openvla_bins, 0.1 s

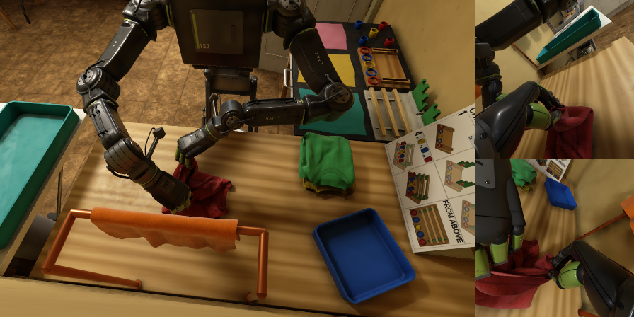R -173 117 701, -10 47 88, 91 40 -12, 0, tips 16 43 122, 20 58 125, 3 56 124, -13 52 122, -28 53 109. L -160 -3 774, -23 57 79, 91 -16 38, 0, tips 17 -44 122, 24 -57 126, 4 -58 125, -12 -51 122, -28 -52 110. Base. Camera 812, 0 -52 -86

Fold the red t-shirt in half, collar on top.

135 131 133 130 126 130 0 128 128 128 128 128 128 128 128 128 128 128 128 128 128 128 135 131 132 126 124 130 0 128 128 128 128 128 128 128 128 128 128 128 128 128 128 128 128 128 128
